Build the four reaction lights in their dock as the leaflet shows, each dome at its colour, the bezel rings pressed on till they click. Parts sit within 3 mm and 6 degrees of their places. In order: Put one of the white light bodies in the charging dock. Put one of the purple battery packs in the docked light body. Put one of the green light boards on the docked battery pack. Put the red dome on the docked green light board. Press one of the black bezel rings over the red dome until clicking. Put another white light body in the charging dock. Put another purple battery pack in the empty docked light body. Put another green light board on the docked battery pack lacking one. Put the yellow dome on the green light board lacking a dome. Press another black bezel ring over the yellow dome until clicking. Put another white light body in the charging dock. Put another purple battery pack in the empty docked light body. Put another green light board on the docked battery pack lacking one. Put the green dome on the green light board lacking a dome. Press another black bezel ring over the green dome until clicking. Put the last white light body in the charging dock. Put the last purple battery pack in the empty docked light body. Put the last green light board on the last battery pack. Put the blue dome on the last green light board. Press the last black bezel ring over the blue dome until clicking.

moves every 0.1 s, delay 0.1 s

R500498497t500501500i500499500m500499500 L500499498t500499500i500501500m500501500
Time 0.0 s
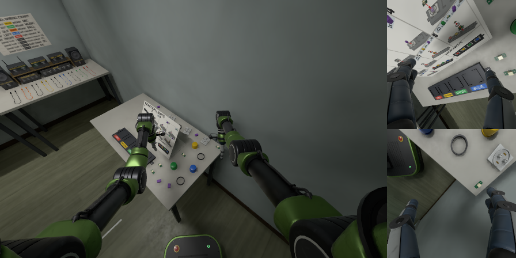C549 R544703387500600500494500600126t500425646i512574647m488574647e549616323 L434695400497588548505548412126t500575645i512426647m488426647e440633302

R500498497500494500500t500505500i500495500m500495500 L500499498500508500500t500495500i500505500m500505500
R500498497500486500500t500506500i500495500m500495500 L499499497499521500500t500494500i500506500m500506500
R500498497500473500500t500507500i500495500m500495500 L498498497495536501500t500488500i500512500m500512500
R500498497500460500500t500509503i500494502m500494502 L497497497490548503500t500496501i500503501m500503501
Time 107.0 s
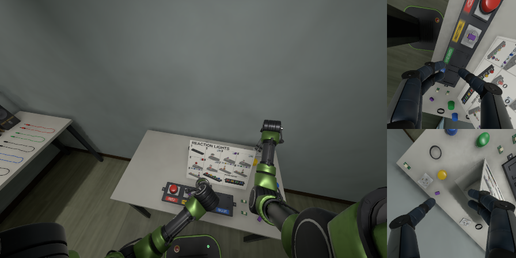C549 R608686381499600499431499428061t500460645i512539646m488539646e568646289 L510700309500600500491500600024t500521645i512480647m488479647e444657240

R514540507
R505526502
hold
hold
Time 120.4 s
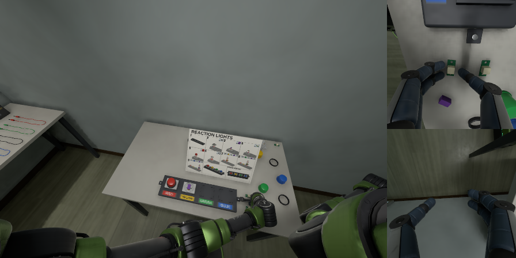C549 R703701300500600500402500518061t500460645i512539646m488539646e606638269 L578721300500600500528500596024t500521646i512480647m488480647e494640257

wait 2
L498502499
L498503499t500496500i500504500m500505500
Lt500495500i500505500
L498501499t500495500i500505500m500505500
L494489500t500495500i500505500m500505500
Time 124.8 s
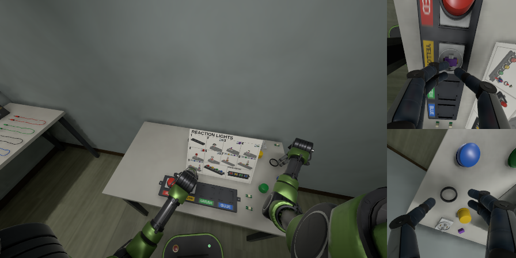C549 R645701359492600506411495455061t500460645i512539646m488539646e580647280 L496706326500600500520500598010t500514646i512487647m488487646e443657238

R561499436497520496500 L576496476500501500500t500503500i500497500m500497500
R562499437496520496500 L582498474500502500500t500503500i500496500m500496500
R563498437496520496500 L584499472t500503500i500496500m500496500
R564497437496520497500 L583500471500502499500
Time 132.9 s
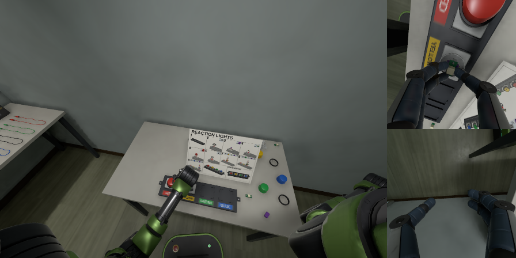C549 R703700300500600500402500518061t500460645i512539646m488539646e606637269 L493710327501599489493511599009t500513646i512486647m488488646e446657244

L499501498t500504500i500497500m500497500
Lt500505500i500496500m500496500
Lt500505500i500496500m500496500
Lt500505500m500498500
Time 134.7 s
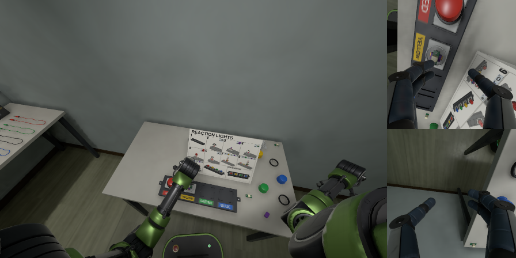C549 R681699323499600502400499494061t500460645i512539646m488539646e594644272 L494700338500600499495501600067t500542646i512459647m488459647e449657248

R436499563505480505500
R435498562505480505500
R435499560505480505500 L499500499
R436500559505479505500
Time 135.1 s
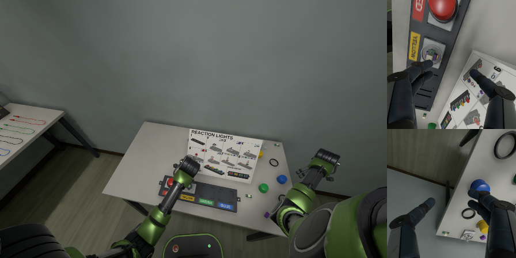C549 R661699343493600506404495472061t500460645i512539646m488539646e585647275 L494699340500600500495500600070t500544645i512457647m488457647e450656250

R437503560504479505500
R437505562503480505500
R437508563502480504500
R437510562502480502500
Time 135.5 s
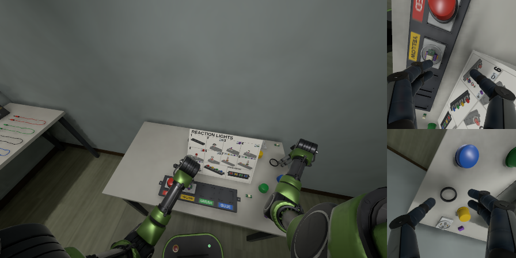C549 R641701363486599508413492451061t500460645i512539646m488539646e581647280 L494700340500600500495500600070t500544645i512457647m488457647e450656250

R441512557501482501500
R446515549501484500500 L499499499
R459518536501488500500
R472521523501492500500
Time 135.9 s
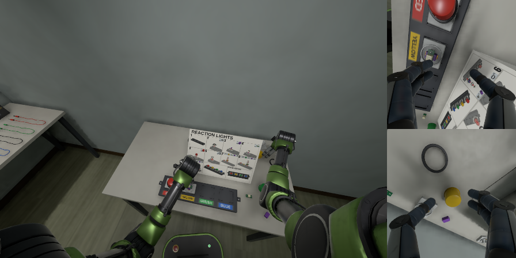C549 R624704380484599505424491436061t500460645i512539646m488539646e578643289 L494700340500600500495500600070t500544645i512457647m488457647e450656250

R485516511
R493509504
hold
hold
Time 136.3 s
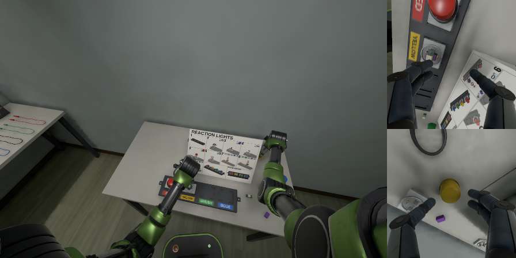C549 R617710386484599505429491431061t500460645i512539646m488539646e576641293 L494699340500600500495500600070t500544645i512457647m488457647e450656249

hold
R499507500
R499516500
R499520500
R498519499t500504500i500496500m500496500
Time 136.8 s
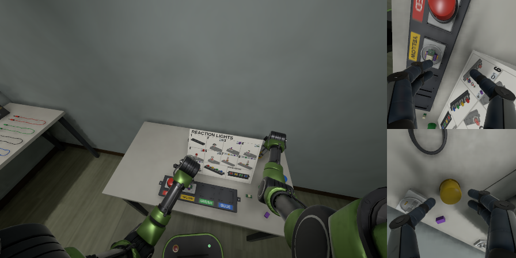C549 R617713386484599505429492430061t500460645i512539646m488539646e577641294 L494699340500600500495500600070t500544645i512457647m488457647e450656250

R498513499t500512500i500488500m500488500
Ri500488500m500488500
R499501499t500502500i500498500m500498500
Rt500505499i500496499m500496499
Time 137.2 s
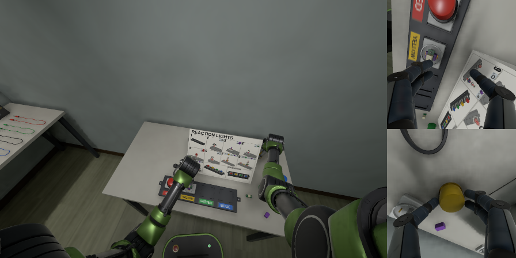C549 R617718386483599505429491431044t500469645i512530646m488530646e577640295 L494699340500600500495500600070t500544645i512457647m488457647e450656250

Rt500509498i500493499m500494499
R499497499t500511498i500491499m500492499 L498500500
R499488498t500510498m500492499 L489500508500498500500
R498476496t500510498i500491498 L478500517500494500500
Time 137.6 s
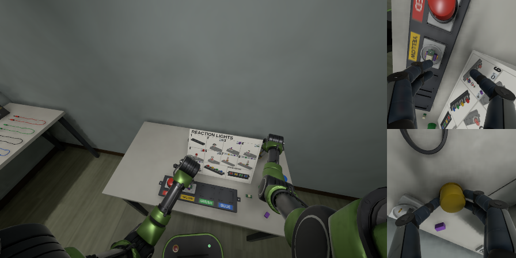C549 R617718386484599505429492431040t500472645i512529646m488528646e577640295 L494700340500600500495500600070t500544645i512457647m488457647e450656250

R498466491m500492498 L467500527500491500500
R498461483 L461499533501489500500
R498458468 L463499531501489500500
R496458453 L470499524501491500500
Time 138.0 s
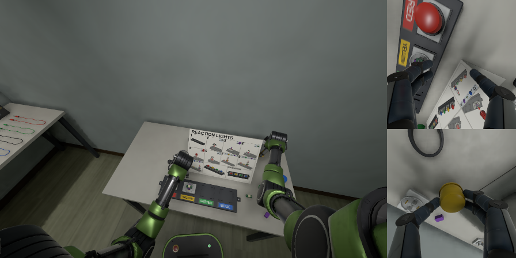C549 R616708383484599505428492431039t500472645i512529646m488528646e575643291 L484700349500600500485500599070t500544645i512457647m488457647e450656253

R493466441 L481500514
R489476435
R486486431 L496499502500499501500
R483492429 L498500500
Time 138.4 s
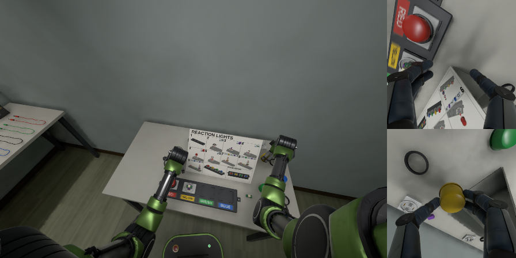C549 R615697365484599506428492431039t500472645i512529646m488528646e570651277 L478700354501600500479500598070t500544645i512457647m488457647e450655256

R477496426
R470499424499500501500
R459499425 L499499499
R448499429
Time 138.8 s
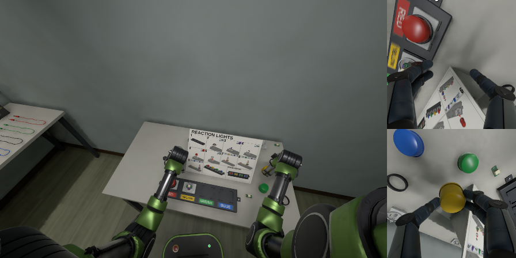C549 R607696342484599506428492431039t500472645i512529646m488528646e560656257 L478700354500600500479500598070t500544645i512457647m488457647e450655257

R435499440
R425499452
R417499467
R415499478
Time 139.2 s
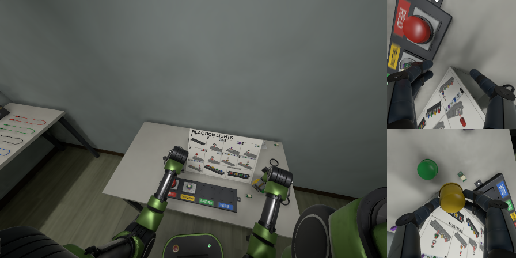C549 R587696324484599505428492431039t500472645i512529646m488528646e548656235 L478700355500600500479500598070t500544645i512457647m488457647e451655258

R418500490
R424500498
R438500504
R453499505
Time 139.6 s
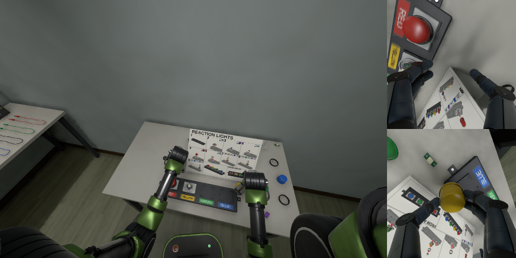C549 R561696320484599505428492431039t500472645i512529646m488528646e551654221 L478700355500600500479500598070t500544645i512457647m488457647e451655258

R471499504
R484499502
hold
hold
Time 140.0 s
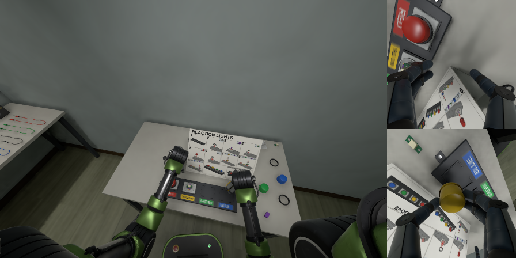C549 R552696322484599505428491431039t500472645i512529646m488528646e556654222 L478700355500600500479500598070t500544645i512457647m488457647e451655258

hold
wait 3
R501500500
hold
hold
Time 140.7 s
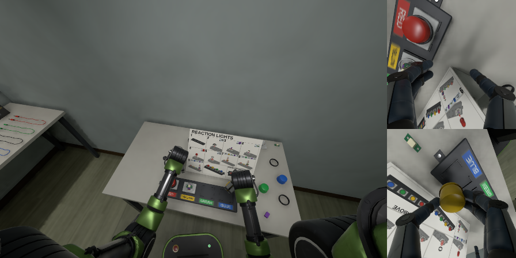C549 R551696322483598505429491431039t500472645i512529646m488528646e556654222 L478700355500600500479500598070t500544645i512457647m488457647e451655258

hold
R500499499
R500494499e500495500 L500494499e500495500
R500486499e500486500 L500486499e500486500
R500477499e500478500 L500476499e500478500
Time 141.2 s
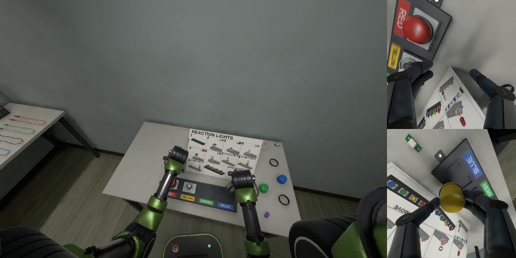C549 R552696322483598505429491431039t500472645i512529646m488528646e556654222 L478700355500600500479500598070t500544645i512457647m488457647e451656258

R499470499e500474501 L499470499e500473500
R499467499e500472501 L499468499e500472501
R499470499e500472501 L499470499e500472500
R500477499e500473500 L500477499e500474500
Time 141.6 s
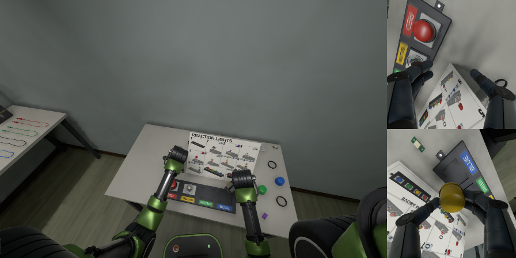C549 R552695322483598505429491431039t500472645i512529646m488528646e556655222 L478699355500600500479500598070t500544645i512457647m488457647e451656258

hold
R500494499
hold
hold
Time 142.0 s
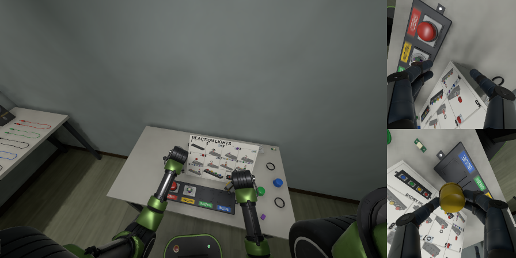C549 R552696322483598505429491431039t500472645i512529646m488528646e556654222 L478700355500600500479500598070t500544645i512457647m488457647e451655258

hold
B503503497
B510511491
B519521482
B528530474
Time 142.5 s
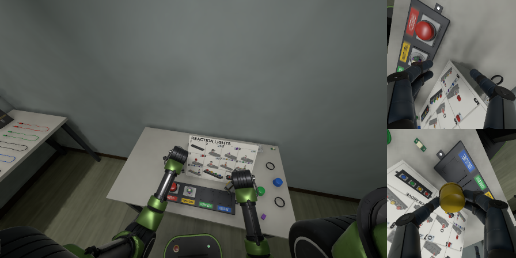C549 R551696323483598505429491431039t500472645i512529646m488528646e555654224 L477699355499600500479500598070t500544645i512457647m488457647e450655258

B535537469
B539542465
B542544461
B543544460
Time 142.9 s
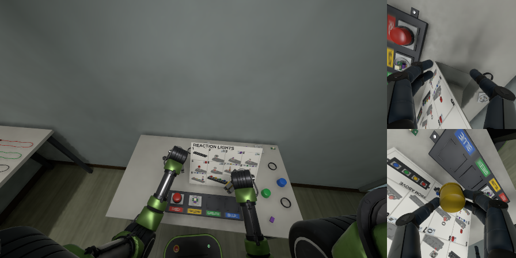C549 R551696322483598505429491431039t500472645i512529646m488528646e559654221 L478700355500600500479500598070t500544645i512457647m488457647e453655255

B541543463
B536539466
B531532471
B524525478
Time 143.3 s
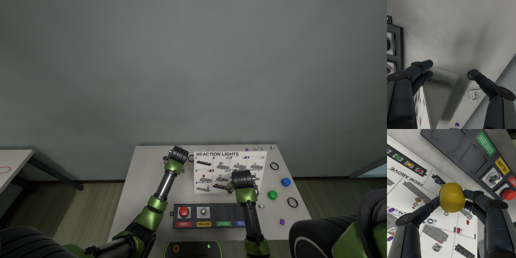C549 R552696322483599505429491431039t500472645i512529646m488528646e559654220 L479700354500600500479500598070t500544645i512457647m488457647e453655255

B515516486
B506507494
hold
hold
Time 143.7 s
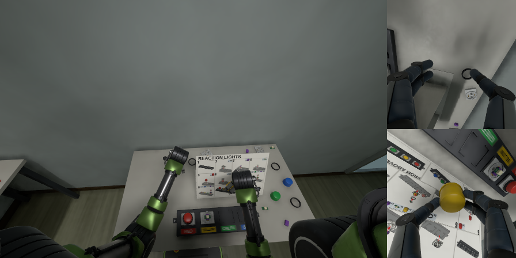C549 R553696321483599505429491431039t500472645i512529646m488528646e558654220 L479700353500600500479500598070t500544645i512457647m488457647e452655256

hold
hold
hold
hold
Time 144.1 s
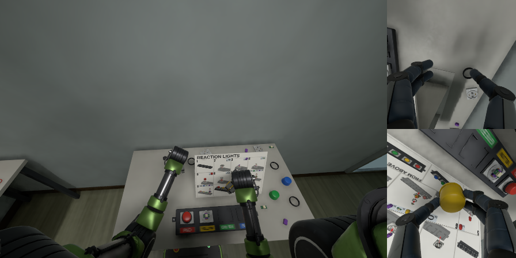C549 R551696322483598505429491431039t500472645i512529646m488528646e556654223 L478700355500600500479500598070t500544645i512457647m488457647e450655258

hold
hold
hold
hold
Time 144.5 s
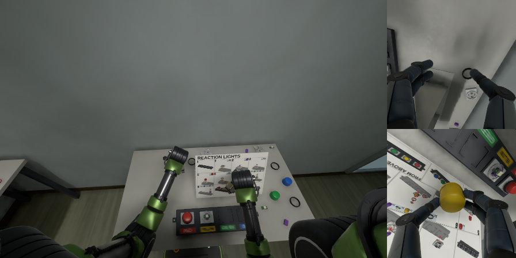C549 R552696322483598505429491431039t500472645i512529646m488528646e556654222 L478700354500600500479500598070t500544645i512457647m488457647e451655257

hold
hold
R488500489500494500500
R475500476500487500500
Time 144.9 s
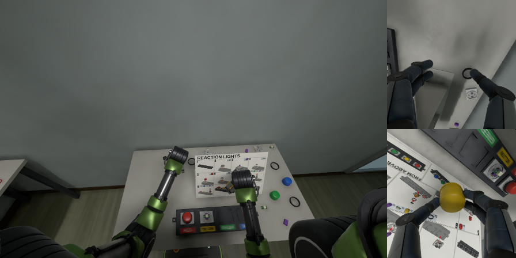C549 R552696322483598505429491430039t500472645i512529646m488528646e556654222 L478700355500600500479500598070t500544645i512457647m488457647e451655258

R458503460500477499500
R446506449500471499500
R438513443500467499500
R436521442500466500500
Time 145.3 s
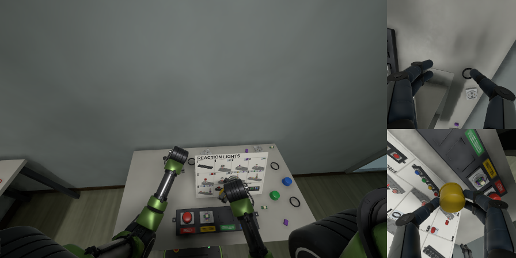C549 R538697310484599501448492415039t500472645i512529646m488528646e563651214 L478700355500600500479500598070t500544645i512457647m488457647e451655258

R444536449499470500500
R455547458499476501500
R470548472499484501500
R483542484
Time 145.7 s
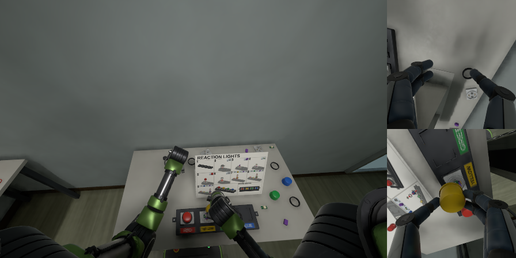C549 R521709295486599495477492403039t500472645i512529646m488528646e580647215 L478700355500600500479500598070t500544645i512457647m488457647e451655258

R492528492
hold
hold
hold
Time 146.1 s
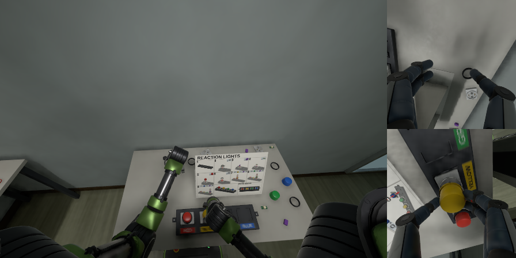C549 R518718292485599494482491402039t500472645i512529646m488528646e583648218 L478700355500600500479500598070t500544645i512457647m488457647e451655258

hold
hold
R499513498
R499524497
R500523496
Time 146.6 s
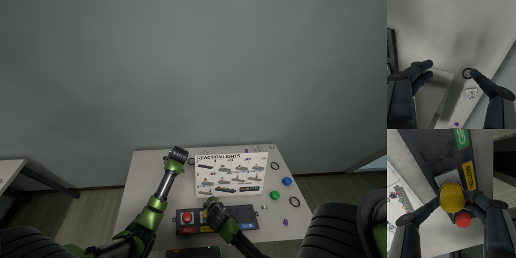C549 R518719292485599494482491402039t500472645i512529646m488528646e583648218 L478700355500600500479500598070t500544645i512457647m488457647e451655258

R500514497
hold
hold
hold
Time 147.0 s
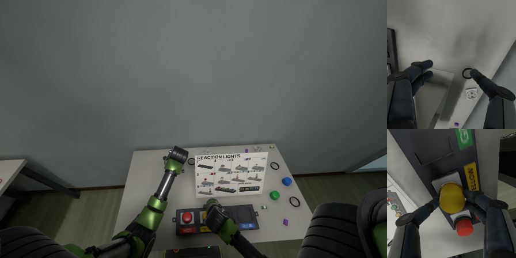C549 R518724291485599494482491402039t500472645i512528646m488527646e583648218 L478700355500600500479500598070t500544645i512457647m488457647e451655258

hold
R497502499
R496502499
R497502500
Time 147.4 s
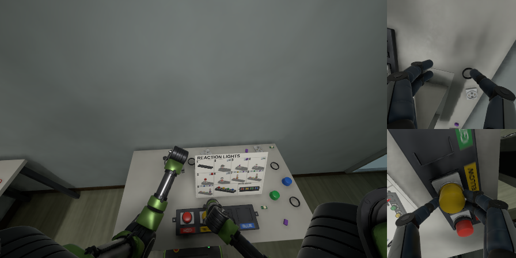C549 R518724291485599494482491402039t500471645i512528646m488527646e583648218 L478700355500600500479500598070t500544645i512457647m488457647e451655258

R499501501
R500501500
R500502498
R499502497
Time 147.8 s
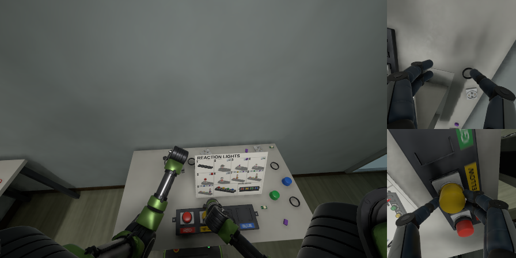C549 R518725292485599494482491402039t500472645i512528646m488527646e582648219 L478700355500600500479500598070t500544645i512457647m488457647e450655258

R498502497
R497502498
R497502499
R498502499
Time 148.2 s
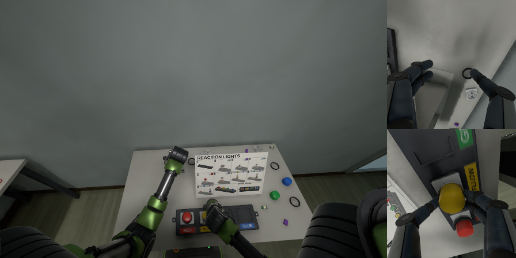C549 R518725291485599494482491402039t500472645i512528646m488527645e583648218 L478700355500600500479500598070t500544645i512457647m488457647e450655258

R499502499
hold
hold
hold
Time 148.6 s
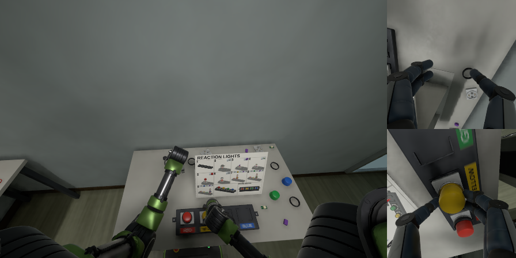C549 R518725292485599494482492402039t500472645i512528646m488527646e583648219 L478700355500600500479500598070t500544645i512457647m488457647e451655258

R497501499
R496500499
R496500498m500494500
R497501497
R499501497
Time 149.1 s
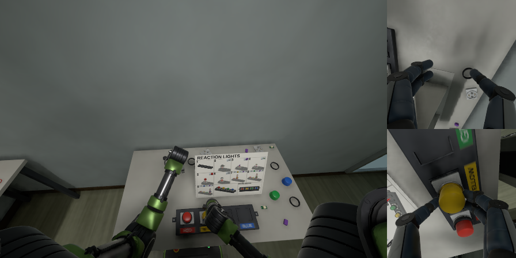C549 R517725291485599494482492402039t500472645i512528646m488527646e582648219 L478700355500600500479500598070t500544645i512457647m488457647e450655258

R500502497
R500502499
R500501500
R499501501
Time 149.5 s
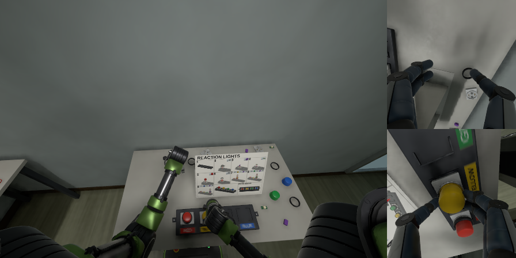C549 R518725291485599494482492402039t500471645i512528646m488527646e583648218 L478700355500600500479500598070t500544645i512457647m488457647e451655258

R497501501
R496502500
R496502499
R497502499
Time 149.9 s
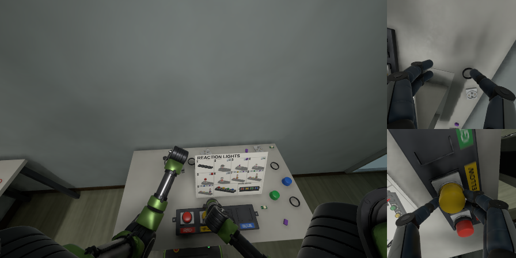C549 R518725292485599494482491402039t500472645i512528646m488527646e582648219 L478700355500600500479500598070t500544645i512457647m488457647e450655258

R499503499
hold
hold
hold
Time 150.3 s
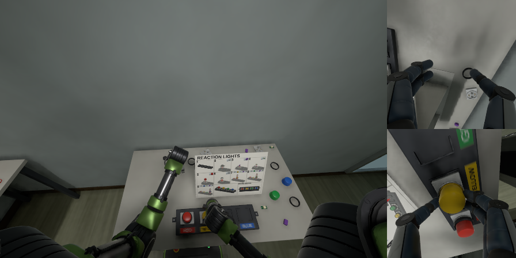C549 R518725292485599494482491402039t500472645i512529646m488527646e582648219 L478700355500600500479500598070t500544645i512457647m488457647e450655258

hold
R499503499t500507498i500493499m500495499
R499504499t500502500i500498500m500498500
Rt500499500i500501500m500501500
Rt500498500i500502500m500502500
R500502499t500497500i500503500m500503500
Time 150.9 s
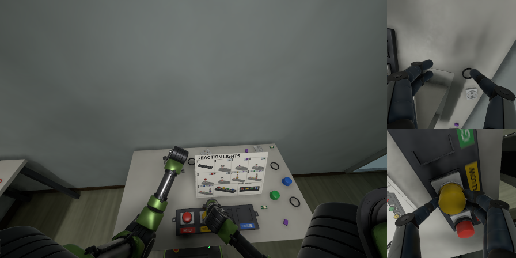C549 R518726292485599494482491402040t500471645i512530646m488528647e582648219 L478700355500600500479500598070t500544645i512457647m488457647e451655258

R500498499t500496500i500504500m500504500 L501500501
R502485499t500493500i500507500m500508500 L509501511500503499500
R506471502501503500500t500496500i500503500m500505500 L518503524501507497500
R523465514501513500500t500494500i500504500m500506500 L527509539501510493500
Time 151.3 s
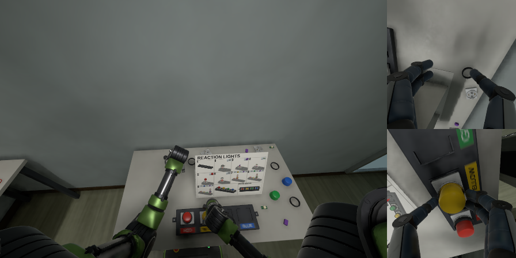C549 R518725291485599494482491402050t500466645i512534646m488532647e583648219 L479700356500600500480500598070t500544645i512457647m488457647e451655259

R543468528500524499500m500504500 L531517548501512490500
R562479537500532497500t500494501i500505501m500506500 L532530552501513490500
R572489540500536495500m500504500 L530541549501512492500
R579496539500537493500t500495500i500505500m500505500 L523548538501509494500
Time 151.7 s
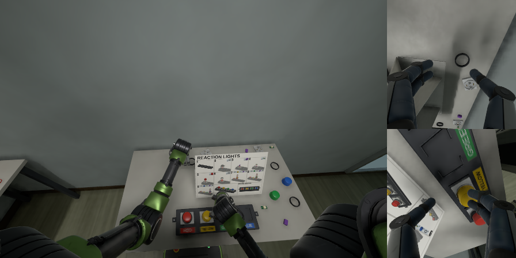C549 R532715301485599498457492410063t500459645i512539647m488539647e576648212 L489707372509600499494501600070t500544645i512457647m488457647e455651271

R582498536500536493500i500504500 L517548525501506496500
R586500530499536492500t500496500i500504500m500504500 L510543514502504498500
R587500525498535492500 L505537506
R589500521498534493500 L502532502
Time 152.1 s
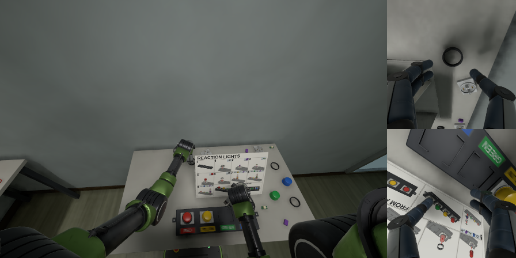C549 R558714312492600502425495434072t500455645i512544647m488544647e558651212 L495722380513599499501501600070t500544645i512457647m488457647e459645284

R590500517497534493500 L500526500
R591500512497533494500 L499518499
R590501507498533496500
R586500502499531497500 L499503499500500500500
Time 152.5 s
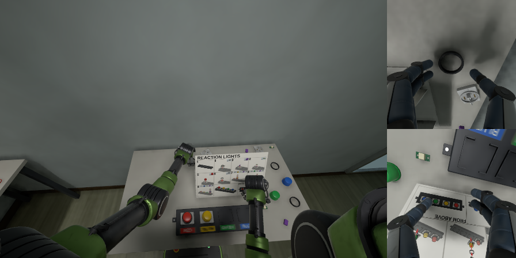C549 R587714318498600501406498466074t500454646i512544647m488545647e549655226 L496730381513599500502500600070t500544645i512457647m488457647e461642288

R578498499499528498500
R563498497499523498500
R548499496499517498500
R529499497500511498500
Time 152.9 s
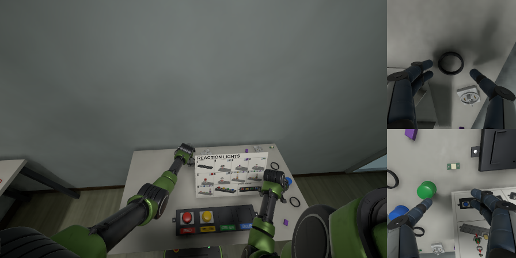C549 R610714318499600500400499495074t500454646i512545647m488545647e550657240 L495731381513599500502500600070t500544645i512457647m488457647e461642288

R515499498
R505499499500502499500
hold
hold
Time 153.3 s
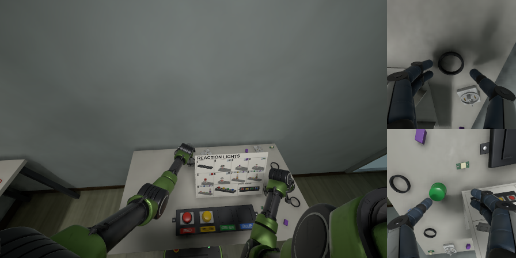C549 R616714318500600500400500502074t500454646i512545647m488545647e552657244 L495731381513599500502500600070t500544645i512457647m488457647e461642288

R499499499 L500510498
L500518498t500496500i500504500m500504500
L500518497t500488500i500512500m500512500
Lt500488500m500512500
